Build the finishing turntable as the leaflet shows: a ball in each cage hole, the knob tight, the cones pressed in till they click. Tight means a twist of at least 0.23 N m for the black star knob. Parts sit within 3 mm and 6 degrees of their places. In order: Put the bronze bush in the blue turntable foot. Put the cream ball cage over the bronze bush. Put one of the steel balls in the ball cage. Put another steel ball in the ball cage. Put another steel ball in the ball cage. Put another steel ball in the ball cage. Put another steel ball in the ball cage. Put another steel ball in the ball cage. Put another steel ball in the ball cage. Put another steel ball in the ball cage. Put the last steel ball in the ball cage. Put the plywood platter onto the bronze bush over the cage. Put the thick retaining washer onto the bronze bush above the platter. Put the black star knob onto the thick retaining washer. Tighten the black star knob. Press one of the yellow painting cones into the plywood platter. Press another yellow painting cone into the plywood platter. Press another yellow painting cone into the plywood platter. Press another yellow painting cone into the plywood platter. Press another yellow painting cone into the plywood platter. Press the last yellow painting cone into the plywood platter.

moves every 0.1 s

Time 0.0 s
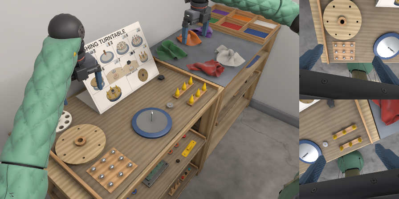C542 R549619482500600500579500561110e669601493 L447622392500600500579500561110e444619277

R502499500 L502498500
R502499500
R501499498499500501500
R499500496498501502500
R498501494496502502500e496502500
R496501491495502503500e496502500
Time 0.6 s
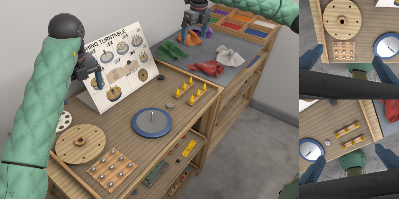C542 R547619480498600496580504559110e670601493 L447622392500600500579500561110e444619277

R495501488494502503500e495503500
R493502485492503504500e495503500
R492501484490504505500e496503500
R491501481488505505500e496503500
R489500479486506505500e495503500
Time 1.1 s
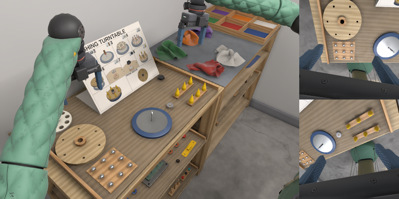C542 R542621472489597479583521551110e670601493 L447622392500600500579500561110e444619277

R488498476484508506500e496503500
R487496475483509506500e497504500
R487493474481510506500e496505500
R485489473479511505500e496504500
R485487474477512504500e497505501
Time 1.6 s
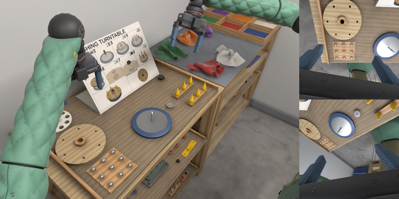C542 R534618458474583450588542523110e671601493 L447622392500600500579500561110e443620277

R483484475475514504500e499507501
R483481477474515503500e499505500
R482479480471517501500e498507500 L502500499
R480473485470518499500e497505500
R480470490468519498500e498505501
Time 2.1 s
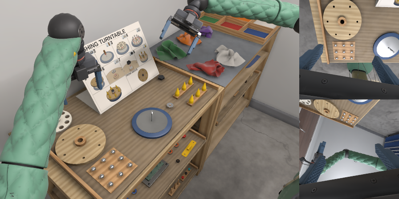C542 R523607447453549427587542473110e673601493 L447622392500600500579500561110e444619277

R480471496466519497500e499509501 Le500502507
R479470503466520495500e498506500
R478474511464521493500e498509500 Le500505508
R478473519463521492500e499507500
R478477527461522490500e499506501 Le500498505
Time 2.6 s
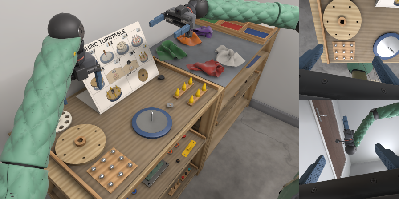C542 R510593453428508431569496428110e676602493 L447622391500600500579500561110e444620277

R479484534460522489500e499510501
R480488541459522488500e499506500
R483502546459522487500e499510500 Le500506508
R485509550458522486500e499507500
R489515552457523484500 Le500499505
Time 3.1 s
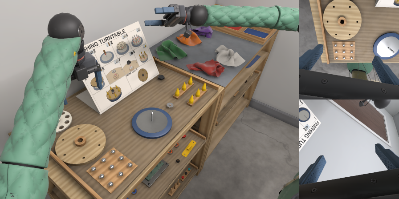C542 R499593477406490469528426439110e678603493 L447622392500600500579500561110e444620277

R494529552458522483500
R499534550459522484500
R503547548458523482500
R507549543458523482500e498502500
R510547534459522483500e496502500
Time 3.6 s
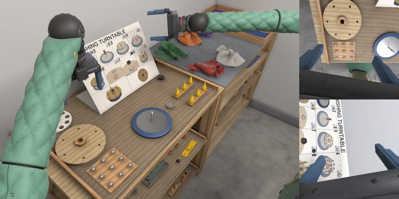C542 R500616502401514510487401509110e681605493 L447622391500600500579500561110e444619277

R511544526460522483500e490499500 Le500501507
R510533519460522483500e486491500
R509525510461522484500e480489500
R509520502463522485500e479486499
R510515496464522485500e476486499 Le500500506
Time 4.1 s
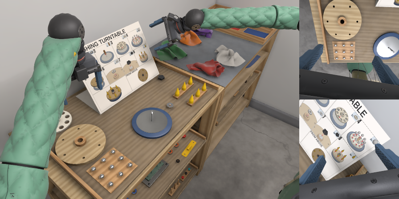C542 R504632509419555522482441579110e677601493 L447622391500600500579500561110e444620277

R514514494465523484500e477489499
R517512493468523484500e478489499
R522514495472523484500e482489498
R525511499477523484500
R527509503481524484500
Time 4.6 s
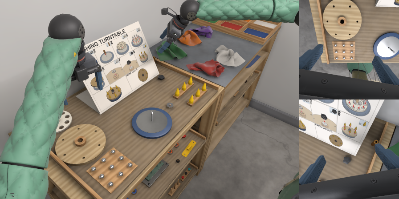C542 R515640507448584514513492599110e671593492 L447622391500600500579500561110e444619277

R527508505484523485500
R527507506486523486500
R527504506488522487500
R525502504490520487500
R524500503492518488500
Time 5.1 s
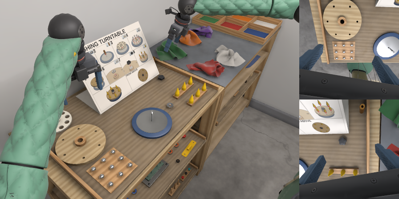C542 R528643510475597508552506585110e669589491 L447622391500600500579500561110e444619277

R522499502493516489500e488492498
R520498501494515490500e489493498
R518497501496514491500e488498499
R516497501496512492500
R514496500496510493500
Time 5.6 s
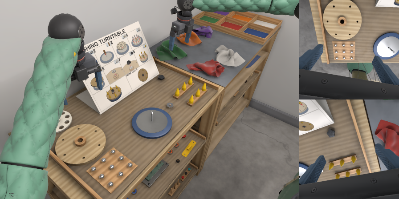C542 R537642510494600502573503568110e667585490 L447622391500600500579500561110e444619277

R512497500498508495500
R509497500499506496500
R507497499499504497500
R505497499499503498500
hold
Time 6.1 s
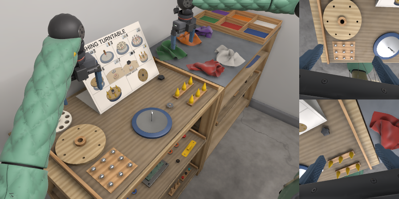C542 R540641510500600500579500561110e667584490 L447622391500600500579500561110e444619277

R502499500
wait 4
R502498500
R503497500
hold
R502498499
hold
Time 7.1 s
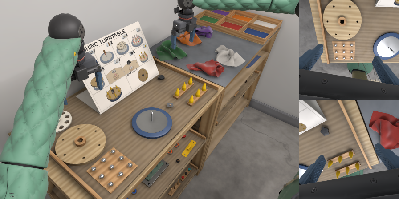C542 R541641510500600500579500561110e667584490 L447622391500600500579500561110e444619277

hold
R496504509500493502500 L493507506500499500500e499493505
R491510518501486504460e484514502 L483518512500498500460e499486504
R488513522502483505460e484512502 L475525516500497500460e500486507
R487510523502482505460 L472529520500497501460e499492514
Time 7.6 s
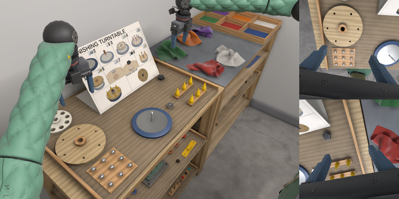C542 R536645518494600501565503576072e665586491 L438631397500600500577500563082e443614276

R488514522502482505460 L470534520500496501463
R487512522502483506466e481517502 L469532520501496500500
R486511521502483506500 L470532520501496500500e500512525
R486512520502482506500 L470533520501496501500e501517527
R486513519502482505500 L470534520500496501500e501516531
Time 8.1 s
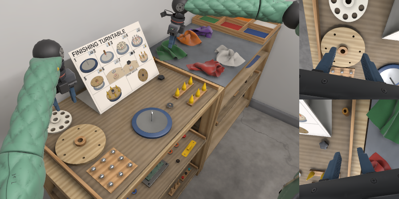C542 R528653530484599500536506593036e660594491 L421649408501600500572499569056e443618285

R484511518502483505500 L470531521500497501500e502513532
R482514516502483506500 L470533520500497501500e503515533
R480512515502482506500 L470533521501496501500
R479513511502483506500 L471534519501496501500
R477513507502483506500 L473535518500496501500
